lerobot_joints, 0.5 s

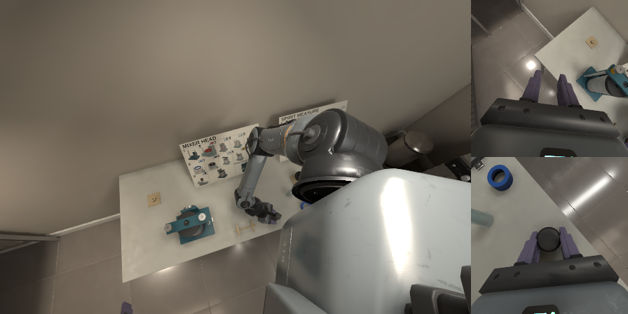R joints 23 33 -105 72 -52 -15 127, 6 -241 36, -59 0 -81, -1 100 0, 40. L joints 67 59 -105 118 -23 -40 -80, 470 197 344, 55 -21 -81, -36 -93 0, 34. Torso joints 738. Camera 174 -61 1050, 10 -43 -90, -97 -22 0
{"right_j1.pos": 23.3, "right_j2.pos": 32.5, "right_j3.pos": -104.9, "right_j4.pos": 71.7, "right_j5.pos": -52.1, "right_j6.pos": -14.9, "right_j7.pos": 127.3, "right_grip.pos": 43, "left_j1.pos": 66.9, "left_j2.pos": 58.6, "left_j3.pos": -104.9, "left_j4.pos": 117.7, "left_j5.pos": -23.2, "left_j6.pos": -40.2, "left_j7.pos": -79.7, "left_grip.pos": 36, "t1.pos": 737.7}

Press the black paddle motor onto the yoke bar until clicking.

{"right_j1.pos": 27.4, "right_j2.pos": 36.5, "right_j3.pos": -108.5, "right_j4.pos": 84.3, "right_j5.pos": -52.3, "right_j6.pos": -22.1, "right_j7.pos": 123.6, "right_grip.pos": 1, "left_j1.pos": 67.0, "left_j2.pos": 58.6, "left_j3.pos": -104.9, "left_j4.pos": 117.7, "left_j5.pos": -23.3, "left_j6.pos": -40.2, "left_j7.pos": -79.6, "left_grip.pos": 36, "t1.pos": 737.3}
